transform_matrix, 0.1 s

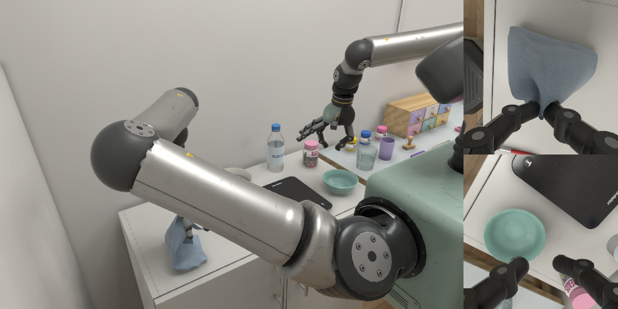R 529 -174 994, 14 0 -99, 75 66 10, 21, tips 0 -20 145, 23 102 129, 0 19 146, -23 102 129. L 516 343 951, 1 0 -100, 100 7 0, 0, tips 0 11 145, 23 -78 145, 0 -7 147, -23 -78 145. Camera -175 542 1510, 78 -39 -49, -48 -88 -5
right matrix: -0.650 0.747 0.135 0.529 0.755 0.656 0.004 -0.174 -0.086 0.105 -0.991 0.994; gripper: 0.021; thumb: 0.000 -0.020 0.145; index: 0.023 0.102 0.129; middle: 0.000 0.019 0.146; ring: -0.023 0.102 0.129
left matrix: -0.073 0.997 0.005 0.516 0.997 0.073 -0.005 0.343 -0.005 0.005 -1.000 0.951; gripper: 0.000; thumb: 0.000 0.011 0.145; index: 0.023 -0.078 0.145; middle: 0.000 -0.007 0.147; ring: -0.023 -0.078 0.145

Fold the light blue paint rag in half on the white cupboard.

right matrix: -0.651 0.747 0.136 0.529 0.755 0.656 0.005 -0.174 -0.086 0.105 -0.991 0.994; index: 0.023 0.103 0.129; middle: 0.000 0.018 0.146; ring: -0.023 0.103 0.129
left matrix: -0.064 0.998 0.004 0.522 0.998 0.064 -0.005 0.334 -0.005 0.004 -1.000 0.983; thumb: 0.000 0.001 0.141; middle: 0.000 0.008 0.140
